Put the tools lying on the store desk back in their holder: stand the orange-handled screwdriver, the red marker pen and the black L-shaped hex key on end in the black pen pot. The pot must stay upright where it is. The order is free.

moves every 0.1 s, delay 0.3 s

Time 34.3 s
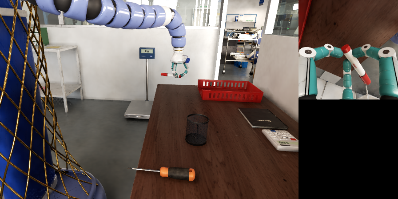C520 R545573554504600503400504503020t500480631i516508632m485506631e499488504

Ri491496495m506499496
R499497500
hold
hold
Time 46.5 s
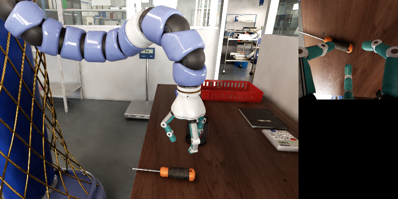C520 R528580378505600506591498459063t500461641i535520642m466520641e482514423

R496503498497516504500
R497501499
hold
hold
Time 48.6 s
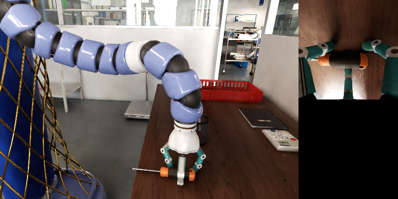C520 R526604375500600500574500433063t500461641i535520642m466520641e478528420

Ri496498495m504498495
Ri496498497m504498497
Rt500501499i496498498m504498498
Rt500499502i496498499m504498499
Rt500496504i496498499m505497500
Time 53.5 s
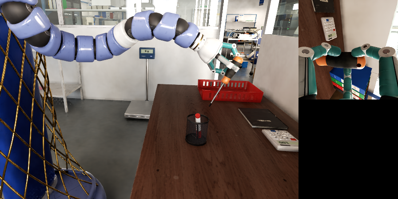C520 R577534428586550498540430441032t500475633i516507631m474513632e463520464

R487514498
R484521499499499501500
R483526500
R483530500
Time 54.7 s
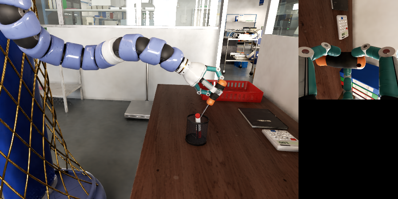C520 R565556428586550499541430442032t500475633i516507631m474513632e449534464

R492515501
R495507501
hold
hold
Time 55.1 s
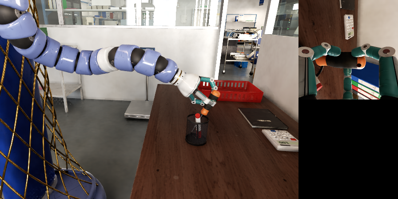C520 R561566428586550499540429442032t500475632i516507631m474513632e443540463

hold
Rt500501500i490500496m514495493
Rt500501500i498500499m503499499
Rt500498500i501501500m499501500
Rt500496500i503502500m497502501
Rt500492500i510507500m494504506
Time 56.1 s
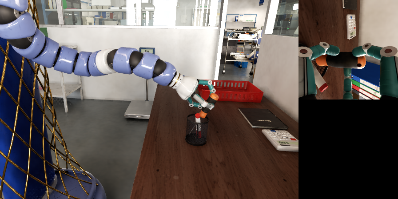C520 R560568428586551499541430442040t500471633i520508631m470515634e442540463

Rt500499501m503499496
Rt500498501
Rt500501499
R497498501
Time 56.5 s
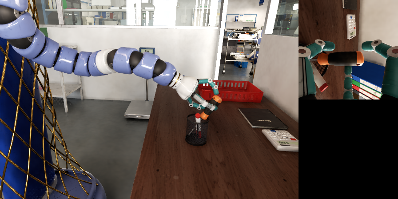C520 R560568428586551499541430442064t500460642i534519640m464520643e442540463

R492494501
R486489501
R481484501
R478479502
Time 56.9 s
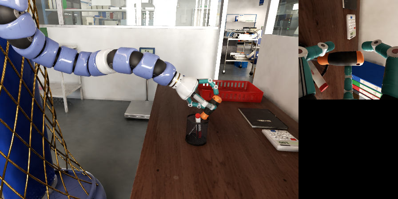C520 R560567428586551499541430442062t500461641i534519640m466519640e442540463

R476473501e486484512
R477470501
R479470501
R483472501
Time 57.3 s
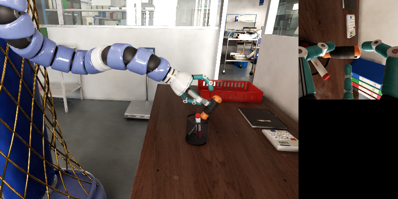C520 R553561428586551499541430442062t500461641i534519640m466519640e437536466

R487474501
R491479501
R495488502
hold
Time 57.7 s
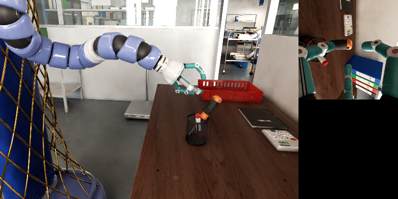C520 R546552428586551499541430442062t500461641i534519640m466519640e434532469

R499498500
hold
hold
hold
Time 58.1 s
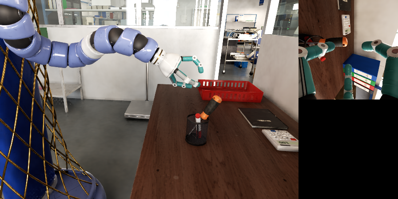C520 R544547429586551499541430442062t500461641i534519640m466519640e433530470

hold
hold
hold
hold
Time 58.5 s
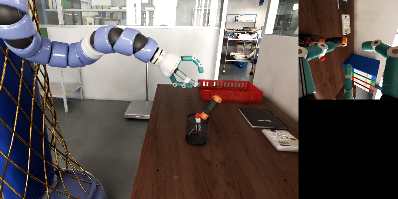C520 R544547428586551499541430442062t500461641i534519640m466519640e433530470

hold
hold
hold
hold
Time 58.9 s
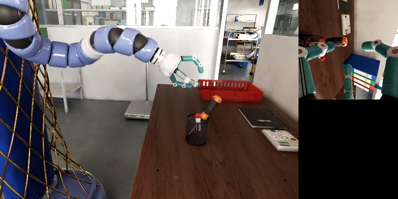C520 R544547428586551499541430442062t500461641i534519640m466519640e433530470

done
